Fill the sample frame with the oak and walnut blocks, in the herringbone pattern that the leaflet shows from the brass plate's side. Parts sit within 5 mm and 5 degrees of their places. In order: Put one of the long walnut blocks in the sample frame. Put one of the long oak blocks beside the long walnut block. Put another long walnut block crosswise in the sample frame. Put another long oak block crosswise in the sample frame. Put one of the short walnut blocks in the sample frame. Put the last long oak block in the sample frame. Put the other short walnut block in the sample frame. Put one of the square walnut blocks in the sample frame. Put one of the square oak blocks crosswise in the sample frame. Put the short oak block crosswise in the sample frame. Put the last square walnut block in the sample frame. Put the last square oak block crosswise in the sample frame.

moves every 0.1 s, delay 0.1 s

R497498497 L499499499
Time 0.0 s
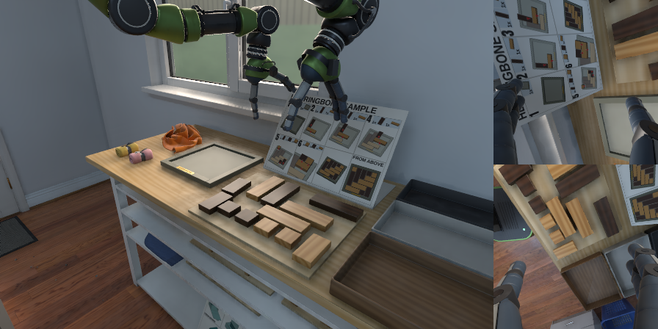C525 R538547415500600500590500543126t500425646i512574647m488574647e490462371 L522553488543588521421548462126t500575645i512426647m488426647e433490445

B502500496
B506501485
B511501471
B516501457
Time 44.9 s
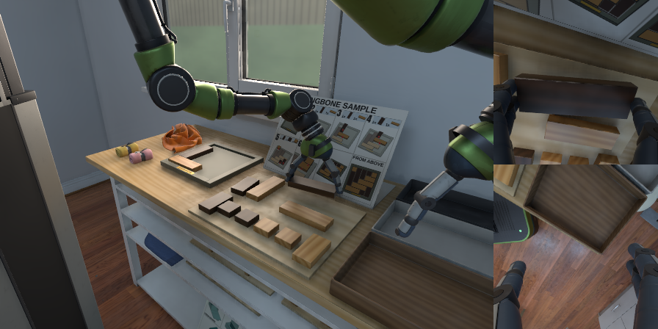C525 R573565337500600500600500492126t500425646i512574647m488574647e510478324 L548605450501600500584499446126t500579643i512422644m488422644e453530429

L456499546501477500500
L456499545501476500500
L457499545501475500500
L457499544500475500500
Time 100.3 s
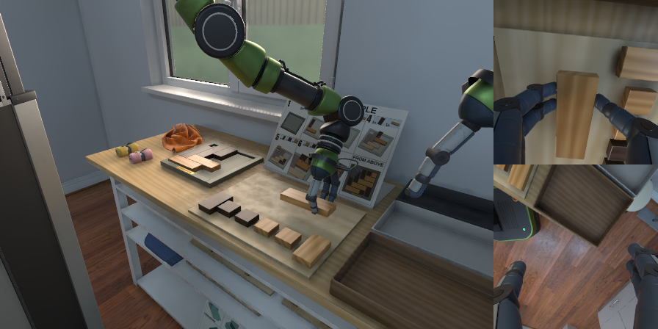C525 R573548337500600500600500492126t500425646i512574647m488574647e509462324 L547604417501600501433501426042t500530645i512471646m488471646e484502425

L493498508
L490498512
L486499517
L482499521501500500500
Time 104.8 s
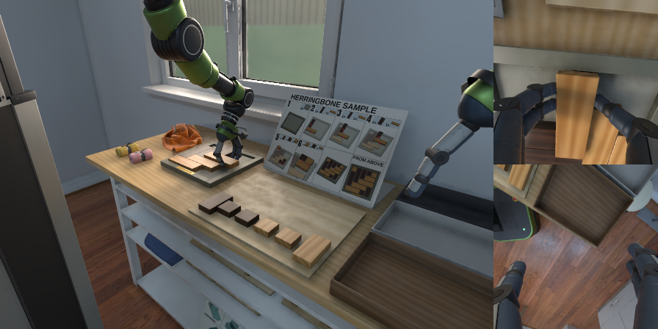C525 R572548337500600500600500492126t500425646i512574647m488574647e510461324 L483612505500600503432503427042t500530645i512471646m488471646e457506457

L499504499
L499503499
L499502499
Lt500480494
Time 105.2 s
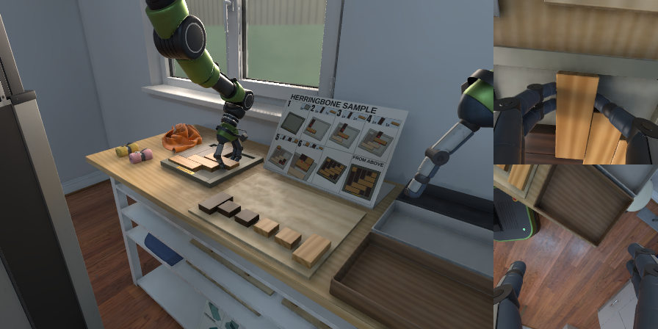C525 R572548337500600500600500492126t500425646i512574647m488574647e510460324 L483613505500600503432503427042t500530645i512471646m488471646e458505458

hold
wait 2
L498498499
L498499498
hold
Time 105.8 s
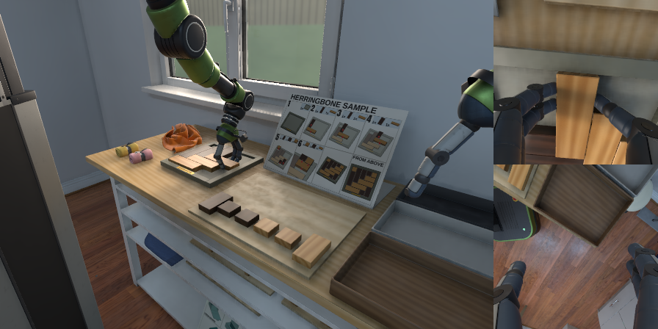C525 R572548337500600500600500492126t500425646i512574647m488574647e510460324 L483614505500600503432503427042t500530645i512471646m488471646e458505459

hold
L498499499
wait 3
Lt500484496i500514497m500513497
Lt500495499i500505499m500505499
Lt500501500i500499500m500499500
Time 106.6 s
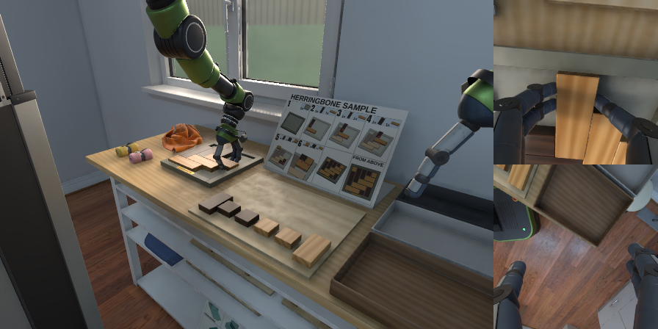C525 R572548337500600500600500492126t500425646i512574647m488574647e510460324 L483614505500600503432503427042t500530645i512471646m488471646e458505459

Lt500502500i500498500m500498500
Lt500503500i500497500m500497500
Lt500504500i500496500m500496500
Lt500504500i500496500m500496500
hold
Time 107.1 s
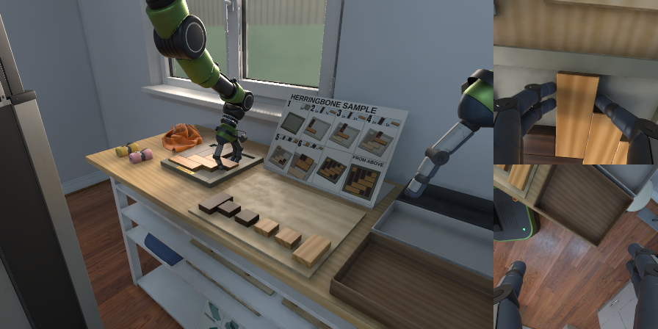C525 R572548337500600500600500492126t500425646i512574647m488574647e510460324 L483614505500600503432503427051t500534645i512467646m488467646e458505459

Li500498500m500498500
hold
Lt500501501
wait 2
L499497499t500508500i500491500m500491500
L499494499t500517500i500483500m500483500
L499489499t500523500i500477500m500477500
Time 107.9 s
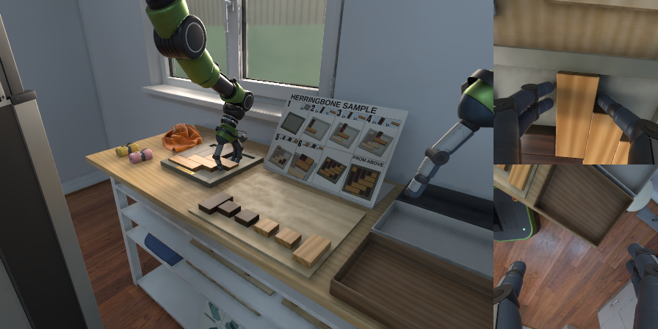C525 R572548337500600500600500492126t500425646i512574647m488574647e510460324 L483614505500600503432503427059t500539646i512463647m488463646e458505458

L499484497
L498481491
L498480483
L496485470
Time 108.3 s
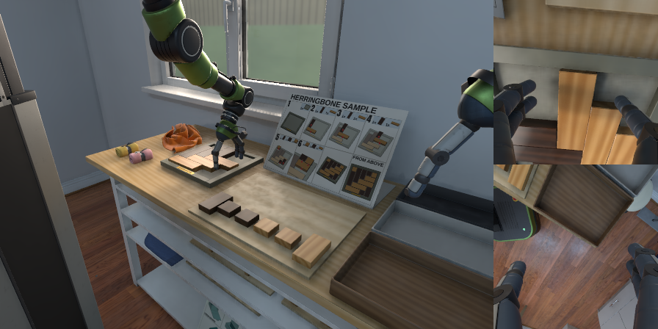C525 R572548337500600500600500492126t500425646i512574647m488574647e510460324 L483609504500600503432503427104t500561646i512441647m488441647e454509452

L495490460m500499500
L494494451499500499500
L494497445
L494497442
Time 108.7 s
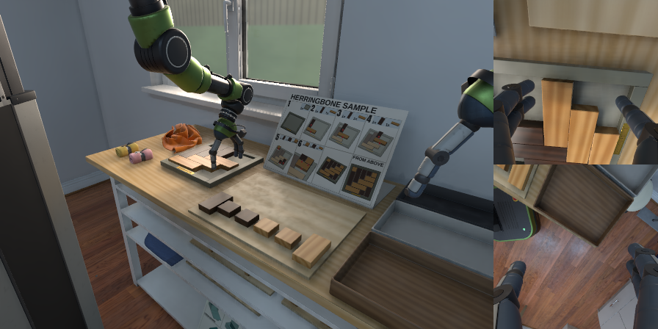C525 R572548337500600500600500492126t500425646i512574647m488574647e510460324 L482606494500600503432503427105t500561646i512440647m488440647e448513442

L494497441499499499500
R497498499 L493496441500499499500
L493496441500499498500
Re499502500 L493497441
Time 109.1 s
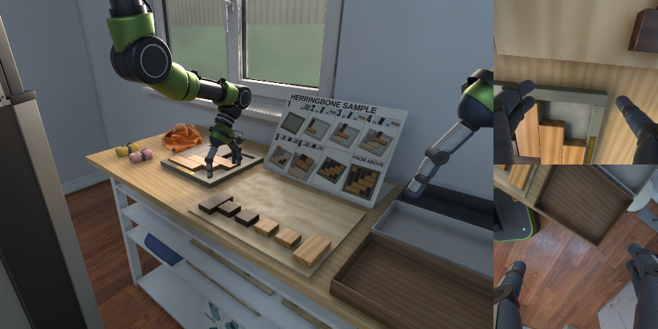C525 R572548337500600500600500492126t500425646i512574647m488574647e510460324 L480605474501600503433503426105t500561646i512440647m488440647e437516424

L493498441
L493499444498500500500
L493500448
L494501454497500501500
